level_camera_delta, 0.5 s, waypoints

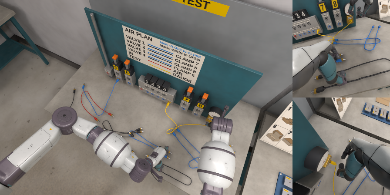R 348 1045 349, -30 83 46, 77 50 -40, 9, tips 24 37 133, 26 79 136, 9 55 93. L 72 1139 186, 30 95 -9, -38 3 -92, 35, tips 23 -20 139, 23 -96 141, 9 -54 93. Base. Camera 1949, -3 88 47, 100 3 0

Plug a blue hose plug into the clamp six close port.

R500500500500500500501i500501500m500500500 L493500491500500500499t500500500i500500501m500500500 B500500500
